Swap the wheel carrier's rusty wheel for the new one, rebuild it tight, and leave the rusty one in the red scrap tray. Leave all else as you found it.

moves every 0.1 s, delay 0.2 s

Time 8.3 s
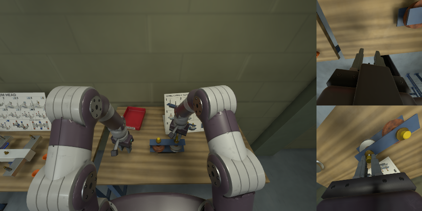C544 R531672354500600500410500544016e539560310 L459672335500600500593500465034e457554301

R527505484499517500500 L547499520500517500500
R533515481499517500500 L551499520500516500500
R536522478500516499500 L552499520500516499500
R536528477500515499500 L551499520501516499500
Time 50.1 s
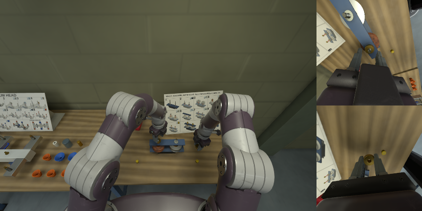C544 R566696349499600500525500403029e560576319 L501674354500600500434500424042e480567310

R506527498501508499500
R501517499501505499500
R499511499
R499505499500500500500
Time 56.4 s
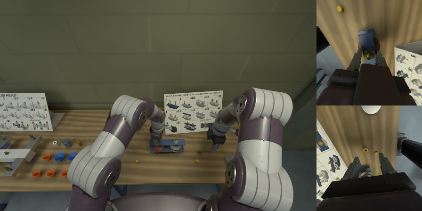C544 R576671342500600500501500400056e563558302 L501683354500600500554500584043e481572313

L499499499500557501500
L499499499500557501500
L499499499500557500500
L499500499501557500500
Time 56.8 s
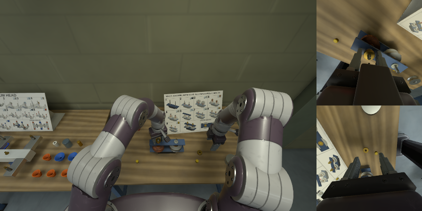C544 R576671342500600500501500400056e563558302 L500683354500600500599500516043e481572313

L499499499501557500500
R499499499 L499499499500557501500
L499499499500557501500
L499499499500557500500
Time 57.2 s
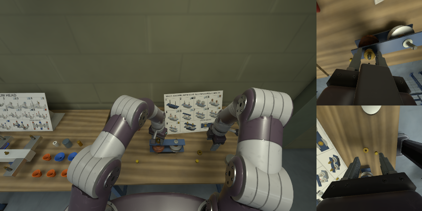C544 R576671342500600500501500400056e563558302 L500683354500600500578500438043e481572313

L499499499501557500500
L499499499501557500500
L499499499500557500500
L499499499500557500500
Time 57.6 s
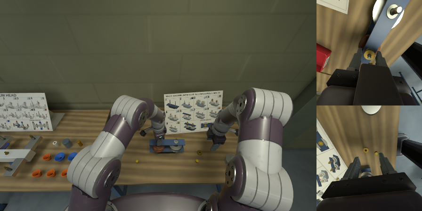C544 R576671342500600500501500400056e563558302 L500683354500600500506500400043e481572313

L499500499501557500500
L499500499501557500500
L499499499501557501500
L499499499501557501500
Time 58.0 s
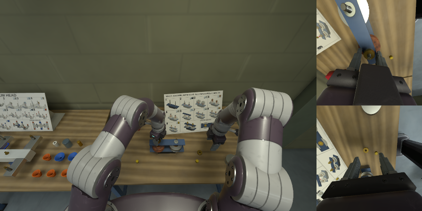C544 R576671342500600500501500400056e563558302 L500683354500600500430500428043e480573313

L500499499500557500500
L500499499500553500500
L499499499500534500500
L499499498500513500500
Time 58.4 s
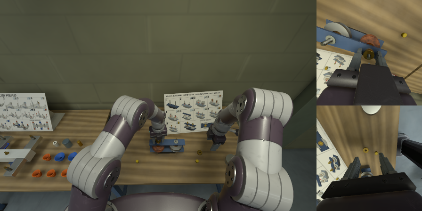C544 R576671342500600500501500400056e563558303 L501683354500600500400500503043e481573313

L499499499
hold
hold
hold
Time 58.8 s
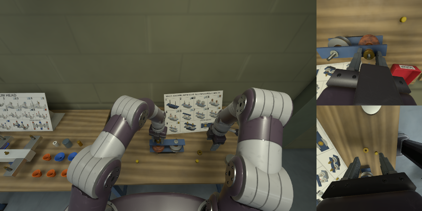C544 R576671342500600500501500400056e563558303 L501683354499600500403500523043e481573313

hold
R498499499
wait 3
L499499499501500500460
L499499499501500500460
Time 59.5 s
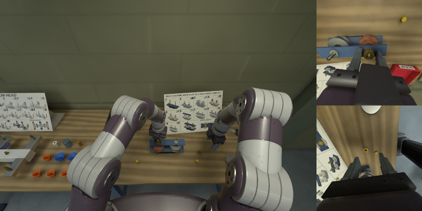C544 R576671342500600500501500400056e562558303 L501683354499600500403500523043e481573313

L499499498500500499460
hold
L498499498500488500500
L498499498500466500500
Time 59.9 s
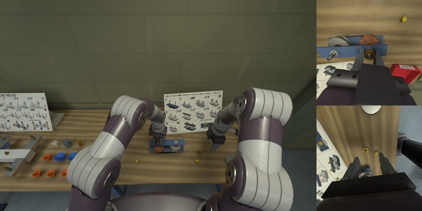C544 R576671342500600500501500400056e562558302 L500683354500600500403500523030e480572312

L498499498499449500500
L498499498499443499500
Re500501500 L499499499500442499500e501498503
L499499499500442500500
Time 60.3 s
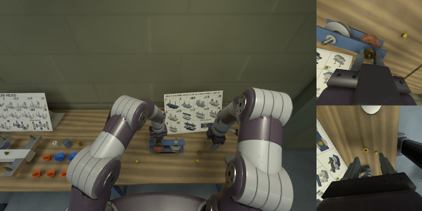C544 R576671342500600500501500400056e562558302 L500683354500600500408500462030e480573312

L499499499500443499500
L499499499500443499500
L499499499500443499500
L499499499500443500500
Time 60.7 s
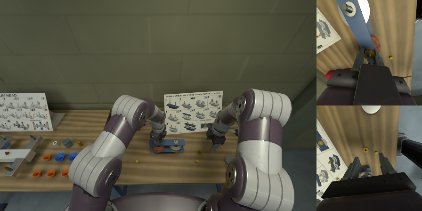C544 R576672342500600500501500400056e562559302 L500683354500600500467500405030e481572313

L499499499500443499500
L499499499500443499500
L499499499499443499500
L499499499499443499500
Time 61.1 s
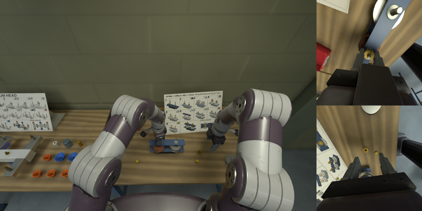C544 R576672342500600500501500400056e562559302 L500683354500600501548501412030e481572313

L499499499499443499500
L499499500500443499500
L499499500500443499500
L499499500500443499500
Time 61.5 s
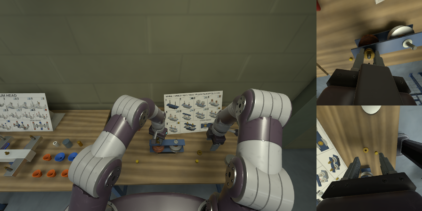C544 R576672342500600500501500400056e562559303 L500683354499600500597501477030e481573313

L498499500500443499500
L498499500500443499500
L498499500500443499500
L498499500501443499500
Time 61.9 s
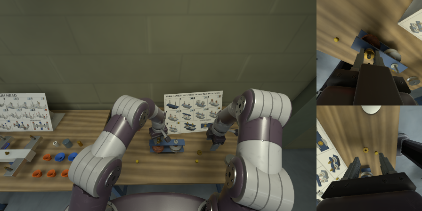C544 R576672342500600500501500400056e562559303 L500683354499600499583501556030e481573313

L498499500501443499500
L498499499501443499500
L498499499500442500500
L498499499500442500500
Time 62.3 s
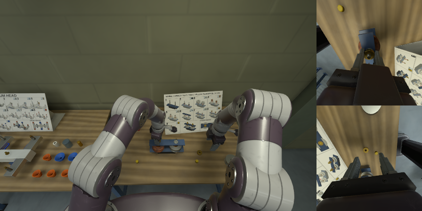C544 R576672342500600500501500400056e562559302 L500683354500600500514500599030e480573313

L498499499500443500500
L498499499500443500500
L498499499500455500512
L498499499500477500500
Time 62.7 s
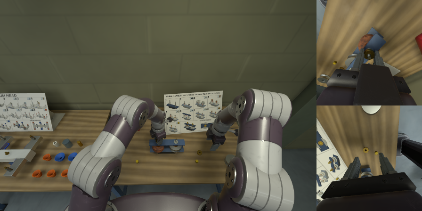C544 R576672342500600500501500400056e562558302 L500683354500600500436500577030e481573313

hold
hold
L500499499500513500500
L499499499500535500500
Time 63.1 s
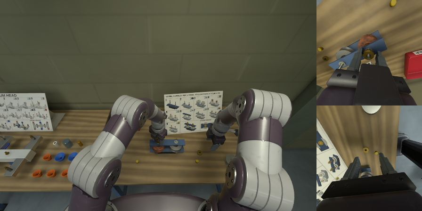C544 R576672342500600500501500400056e563558302 L501683354499600500422500562042e481573313

L499499499500551500500
L499500499500557500500
L499500499500557500500
L499499499501557500500
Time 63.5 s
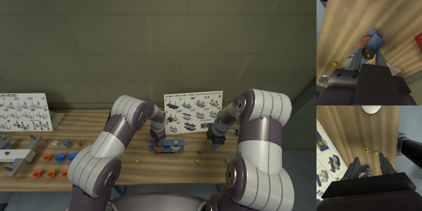C544 R576672342500600500501500400056e562559302 L500683354499600500475500597042e481573313

L499499499501557500500
L499499498500557500500
L499499499500557500500
L499499499500557500500
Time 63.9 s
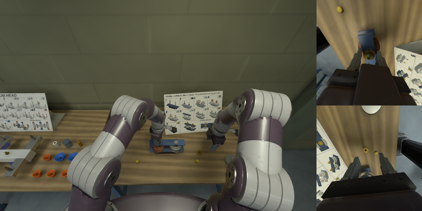C544 R576672342500600500501500400056e562559302 L500683354500600500555500584042e481573313

L499499499500557501500
L499499499500557501500
L499499499500557500500
L499500499500557500500
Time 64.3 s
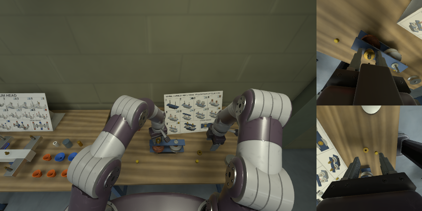C544 R576672342500600500501500400056e562559302 L500683354499600500599501516042e481573313

L499500499501557500500
L499499499501557500500
L499499499500557500500
L499499499500557501500
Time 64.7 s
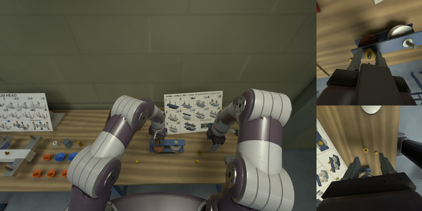C544 R576672342500600500501500400056e562559302 L500683354500600500578500437042e481573313

L499499499501556501500
L499499499501557500500
L499499499500557500500
L499499499500557500500
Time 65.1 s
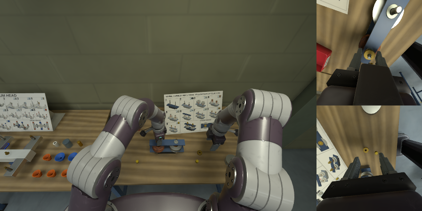C544 R576672342500600500501500400056e562559302 L500683354500600500506500400042e481573313

L499499499501557500500
L499499499501557500500
L499499499501557501500
L500499499501557500500
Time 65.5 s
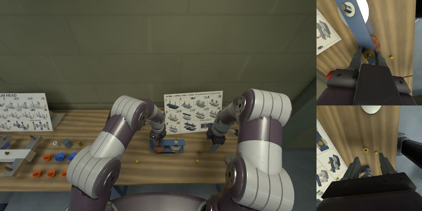C544 R576672342500600500501500400056e562559302 L500683354500600500430500428042e480573313

L500499499500557500500
L499499499500557500500
L499499499501544500500
L499499499501522500500
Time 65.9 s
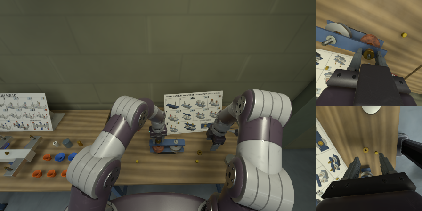C544 R576672342500600500501500400056e562558302 L501683354500600500400500504042e481573313

L499499499500506500500
hold
hold
L499499499500500500460
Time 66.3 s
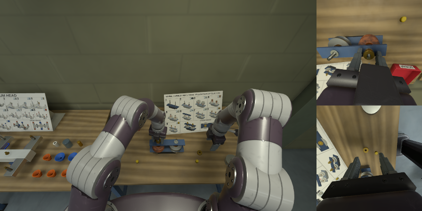C544 R576672342500600500501500400056e562558302 L500683354500600500403500523042e481573313

L499499499500500500460
L499499499500500500466
hold
L499499499500487500500
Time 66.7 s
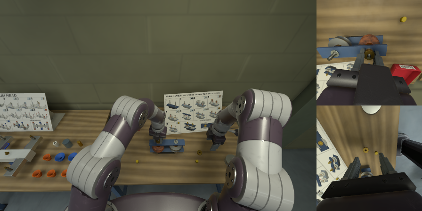C544 R576672342500600500501500400056e562559302 L500683354500600500403500524029e480573313

L499499499500465500500
L499499499500449500500
L498499499500444500500
L498499499500443499500
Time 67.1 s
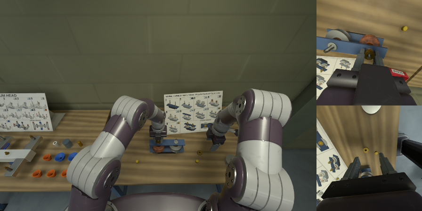C544 R576672342500600500501500400056e562559302 L501683354500600500402500481029e481573313

L498499499500442499500
L498499499500443499500
L499499499500443499500
L499499499500443499500
